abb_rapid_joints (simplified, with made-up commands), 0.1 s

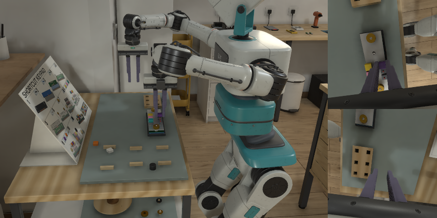R joints 108 50 -97 97 -77 96 -43, 472 -263 134, 0 0 -100, 100 0 0, 26. L joints 106 7 -101 100 -76 79 0, 368 -37 65, 0 0 -100, -100 0 0, 18. Torso joints 329. Base. Camera 460 1183 653, -8 -90 -42, -100 8 1
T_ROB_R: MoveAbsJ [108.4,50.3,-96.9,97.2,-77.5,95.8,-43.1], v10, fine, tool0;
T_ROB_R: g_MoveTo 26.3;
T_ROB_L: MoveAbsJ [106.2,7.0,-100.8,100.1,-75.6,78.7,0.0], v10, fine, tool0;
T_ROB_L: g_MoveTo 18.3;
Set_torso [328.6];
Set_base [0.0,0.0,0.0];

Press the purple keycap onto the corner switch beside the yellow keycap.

T_ROB_L: MoveAbsJ [106.0,6.9,-100.9,100.0,-75.6,78.6,-0.2], v20, fine, tool0;
T_ROB_L: g_MoveTo 12.9;
